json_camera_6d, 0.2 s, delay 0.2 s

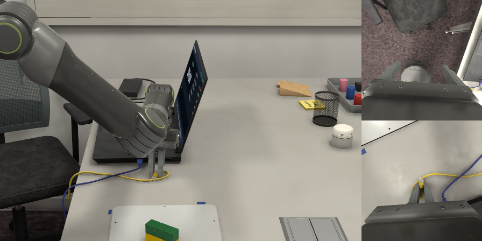R -68 141 1649, -6 99 15, -97 -9 22, 12. L -532 -121 1799, -1 92 38, 100 0 1, 110. Camera 778, 0 -92 -38
{"right": {"position": [-0.068, 0.141, 1.649], "rotation": [-0.229, 0.134, -0.964, -0.972, -0.088, 0.219], "gripper": 0.012}, "left": {"position": [-0.532, -0.121, 1.799], "rotation": [-0.010, -0.381, 0.925, 1.000, 0.002, 0.012], "gripper": 0.110}}

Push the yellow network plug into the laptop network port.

{"right": {"position": [-0.070, 0.134, 1.639], "rotation": [-0.227, 0.131, -0.965, -0.972, -0.096, 0.215], "gripper": 0.000}, "left": {"position": [-0.532, -0.121, 1.799], "rotation": [-0.010, -0.382, 0.924, 1.000, 0.001, 0.011], "gripper": 0.110}}
